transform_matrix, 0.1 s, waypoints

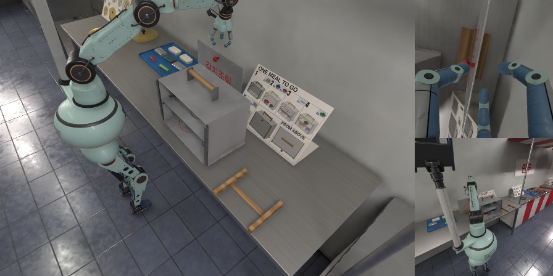R 631 -178 317, 11 28 -96, 96 -27 3, 50, tips 0 -33 147, 28 17 147, -29 16 146. Base. Camera -165 -1133 938, 41 54 -73, 80 -59 1
matrix: 0.252 0.962 0.106 0.631 0.922 -0.272 0.275 -0.178 0.294 0.029 -0.956 0.317; gripper: 0.050; thumb: 0.000 -0.033 0.147; index: 0.028 0.017 0.147; middle: -0.029 0.016 0.146
base: 0.000 0.000 0.000

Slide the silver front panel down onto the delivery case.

matrix: 0.113 0.993 0.042 0.628 0.983 -0.118 0.141 -0.177 0.145 0.026 -0.989 0.304; gripper: 0.049; index: 0.029 0.017 0.147; middle: -0.029 0.017 0.147
base: -0.001 0.000 0.000
